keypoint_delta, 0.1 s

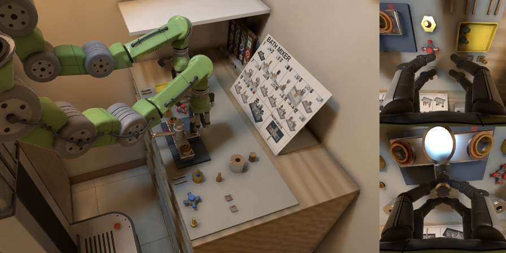R 33 801 786, 0 100 0, -27 0 96, 24, tips 19 -19 146, 18 21 146, -18 5 142, -18 -6 142. L -37 772 988, 0 100 0, -32 0 95, 27, tips 19 22 146, 18 -22 147, -18 -21 146, -18 21 146. Base. Camera 896, 0 72 69, 100 0 0

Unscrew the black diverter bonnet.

R495499507509500522491500481t500507498i500489497m500501501r500499501 L500500500501500496498500505t500500500i500500500m500501500r500500500 B500500500
